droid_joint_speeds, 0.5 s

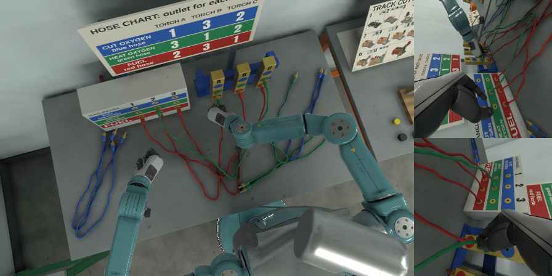R joints 98 -5 -110 77 41 -57 36, 573 97 141, 53 -34 -78, 54 84 0, 0, tips 9 42 125, 17 52 126, 6 45 63. L joints 98 98 -87 126 86 -43 -45, 448 402 255, 57 30 -77, -47 88 0, 10, tips 15 -29 124, 15 -64 126, 7 -43 74. Torso joints 349. Base. Camera 268 243 1274, 18 -5 -98, -27 -96 0

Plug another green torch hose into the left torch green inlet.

[-0.10, 0.09, 0.14, 0.05, -0.09, -0.08, -0.11, 1.00, 0.000, 0.000, 0.000, 0.000, 0.000, 0.000, 0.000, 0.000, 0.000, 0.00, 0.00, 0.00, 0.00, 0.00, 0.00, 0.00, 0.89, 0.000, 0.000, 0.000, 0.000, 0.000, 0.000, 0.000, 0.000, 0.000, 0.001, 0.000, 0.000, 0.000]
